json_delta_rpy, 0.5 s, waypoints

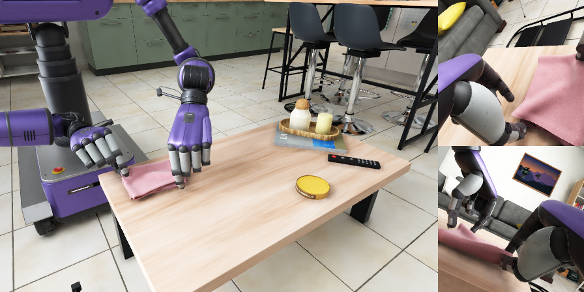R 582 71 39, 70 23 -67, 69 -1 72, 0, tips 27 69 216, 28 99 218, 12 78 109, -18 75 98, -39 73 89. L 713 241 38, 1 -1 -100, -79 62 -1, 36, tips 26 -38 217, 27 -126 220, 11 -76 130, -17 -70 115, -37 -68 104. Camera 1441 -99 584, -73 49 -48, 55 83 0

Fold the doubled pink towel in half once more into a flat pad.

{"right": {"position": {"x": 0.0, "y": 0.0, "z": -0.1}, "thumb": {"thumb_x": 0.2, "thumb_y": 11.9, "thumb_z": -4.1}, "index": {"index_x": 2.0, "index_y": -12.1, "index_z": -3.5}, "middle": {"middle_x": -0.1, "middle_y": 0.2, "middle_z": 0.3}, "ring": {"ring_x": -0.4, "ring_y": 0.6, "ring_z": -0.5}, "little": {"little_x": 0.9, "little_y": -0.1, "little_z": 0.0}}, "left": {"position": {"x": -9.0, "y": 9.1, "z": 22.8}, "rotation": {"roll": 0.0, "pitch": -0.2, "yaw": 2.2}, "thumb": {"thumb_x": 0.2, "thumb_y": 0.2, "thumb_z": 0.0}, "index": {"index_x": -0.2, "index_y": -0.2, "index_z": 0.0}, "middle": {"middle_x": -0.1, "middle_y": 0.0, "middle_z": 0.5}, "ring": {"ring_x": -0.1, "ring_y": -0.4, "ring_z": -0.1}, "little": {"little_x": 0.3, "little_y": -0.2, "little_z": -0.1}}}
